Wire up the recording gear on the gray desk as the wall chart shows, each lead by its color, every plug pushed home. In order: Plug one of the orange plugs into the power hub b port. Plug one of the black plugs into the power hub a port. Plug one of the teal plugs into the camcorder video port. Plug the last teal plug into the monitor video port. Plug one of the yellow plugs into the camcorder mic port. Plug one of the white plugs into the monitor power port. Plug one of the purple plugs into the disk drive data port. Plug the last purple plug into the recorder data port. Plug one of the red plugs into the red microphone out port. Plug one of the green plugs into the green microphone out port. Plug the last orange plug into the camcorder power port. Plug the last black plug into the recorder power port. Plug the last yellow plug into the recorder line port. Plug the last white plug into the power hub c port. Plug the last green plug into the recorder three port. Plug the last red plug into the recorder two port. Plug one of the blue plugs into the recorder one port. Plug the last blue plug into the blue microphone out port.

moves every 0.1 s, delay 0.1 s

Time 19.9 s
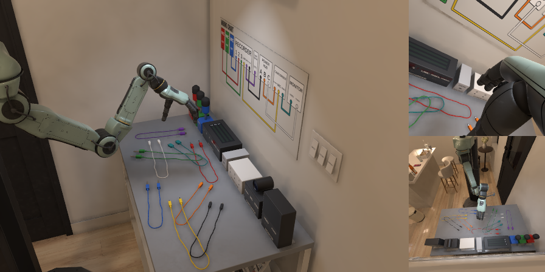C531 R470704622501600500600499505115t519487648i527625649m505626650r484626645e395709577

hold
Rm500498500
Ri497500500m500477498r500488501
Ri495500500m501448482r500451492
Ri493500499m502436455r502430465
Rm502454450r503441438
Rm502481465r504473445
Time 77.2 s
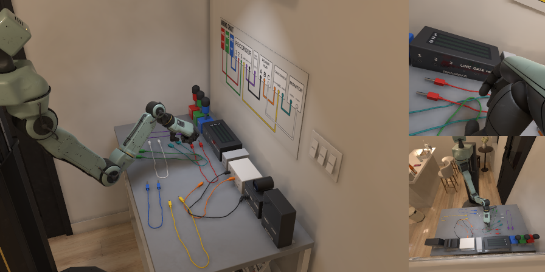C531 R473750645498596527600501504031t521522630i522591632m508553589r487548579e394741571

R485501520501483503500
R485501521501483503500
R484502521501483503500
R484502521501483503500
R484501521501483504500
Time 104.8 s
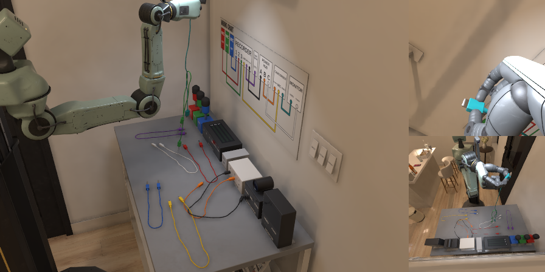C531 R486587651506503600600507494006t523538628i524572631m508554576r487552567e440669587

R500517500
hold
hold
hold
hold
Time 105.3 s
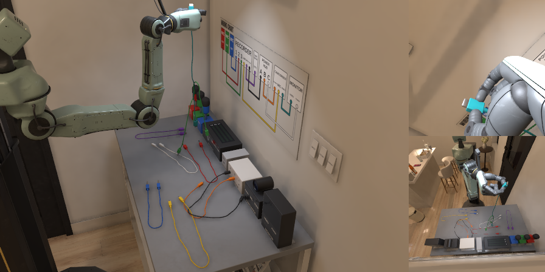C531 R486595651505503600600507494006t523538628i524572631m508554576r487552567e438680586

hold
hold
hold
hold
hold
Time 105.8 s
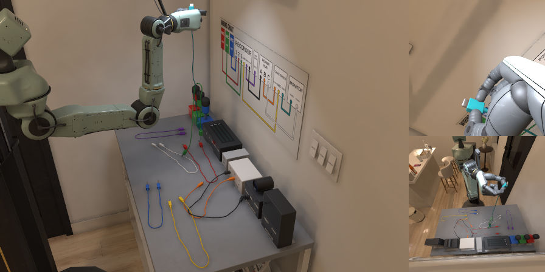C531 R486595651505503600600507494006t523538628i524572631m508554576r487552567e438680586

hold
hold
hold
hold
hold
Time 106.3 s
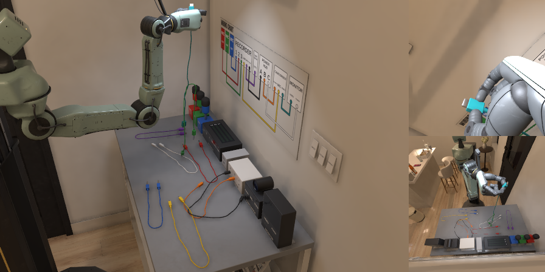C531 R486595651505503600600507494006t523538628i524572631m508554576r487552567e438680586

hold
hold
hold
hold
hold
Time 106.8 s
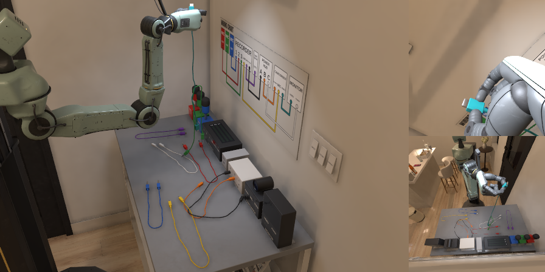C531 R486595651505503600600507494006t523538628i524572631m508554576r487552567e438680586

hold
hold
hold
hold
hold
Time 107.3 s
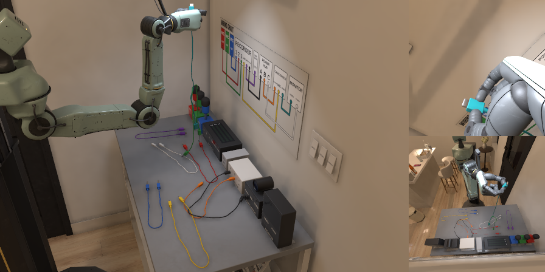C531 R486595651505503600600507494006t523538628i524572631m508554576r487552567e438680586

hold
hold
hold
hold
hold
